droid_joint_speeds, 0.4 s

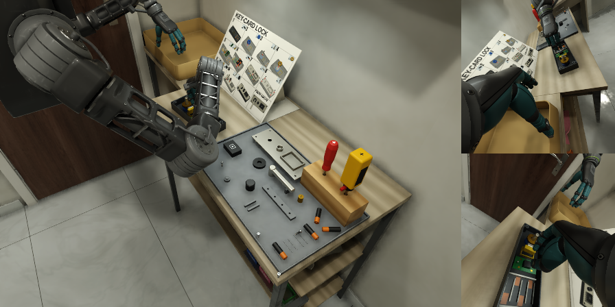R joints 37 27 -61 99 64 -61 -35, 435 22 76, 3 3 -100, 5 100 3, 20, tips 15 30 124, 24 64 125, 6 65 126, -10 40 65. L joints 8 42 2 103 74 -87 -53, 473 335 153, 0 -1 -100, -42 91 -1, 96, tips 15 12 123, 21 -106 124, 4 -106 125, -13 -107 122. Torso joints 419. Base. Camera 33 -870 783, 37 60 -71, 85 -53 -1

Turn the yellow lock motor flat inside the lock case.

[-0.20, -0.03, -0.02, 0.30, -0.95, 0.04, 0.96, 0.80, 0.000, 0.000, 0.000, 0.000, 0.000, 0.000, 0.000, 0.000, 0.000, 0.000, 0.000, 0.000, 0.00, 0.00, 0.00, 0.00, 0.00, 0.00, 0.00, 0.00, 0.000, 0.000, 0.000, 0.000, 0.000, 0.000, 0.000, 0.000, 0.000, 0.000, 0.000, 0.000, 0.000, 0.000, 0.000, 0.000]
